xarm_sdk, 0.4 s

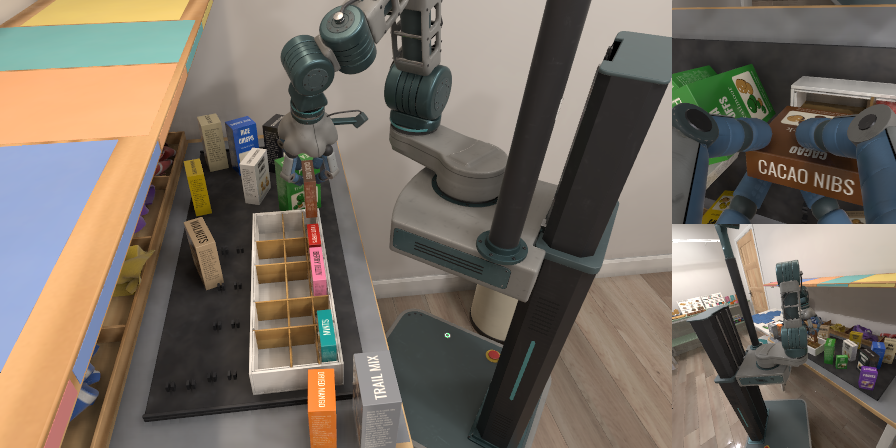R 337 199 191, 22 -25 -94, 11 97 -23, 33, tips 0 -25 156, 25 0 157, 0 27 157, -26 0 157. Base. Camera -158 868 704, 42 -66 -62, -85 -53 -1
arm.set_servo_cartesian([336.7, 198.9, 191.1, -166.2, 14.1, 176.7])
arm.set_gripper_position(177)
arm.move_thumb(0.0, -25.5, 156.0)
arm.move_index(25.1, 0.0, 156.7)
arm.move_middle(0.0, 26.9, 156.7)
arm.move_ring(-26.5, 0.0, 156.5)
base.move(0.0, 0.0, 0.0)

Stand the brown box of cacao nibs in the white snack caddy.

arm.set_servo_cartesian([336.8, 198.8, 176.3, -166.5, 13.7, 176.6])
arm.set_gripper_position(100)
arm.move_thumb(0.0, -14.9, 151.3)
arm.move_index(5.3, 0.0, 147.6)
arm.move_middle(0.0, 7.4, 147.6)
arm.move_ring(-7.1, 0.0, 147.6)
base.move(-0.1, 0.0, 0.0)
